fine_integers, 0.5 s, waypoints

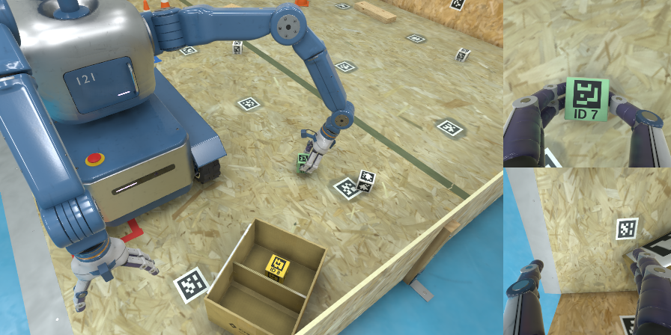R 558 -160 230, 0 0 -100, 0 100 0, 126, tips 0 -75 146, 12 74 147, -12 74 147. L 383 529 51, -24 -29 -93, -77 64 -1, 45, tips 0 31 145, 12 -31 147, -12 -31 147. Camera 946 -107 881, -56 40 -72, 57 82 1
55837,-16050,23048,52,31414,-22,12610,0,-7489,14558,1151,7364,14674,-1151,7364,14674,38337,52916,5146,11753,-25249,2385,4547,0,3133,14492,1151,-3121,14655,-1152,-3128,14671

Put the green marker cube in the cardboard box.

55837,-16051,23049,54,31413,-29,12610,0,-7487,14560,1152,7360,14675,-1151,7360,14675,40313,51045,11975,13142,-24635,2515,3062,0,-125,13290,1152,-521,13857,-1151,-528,13874
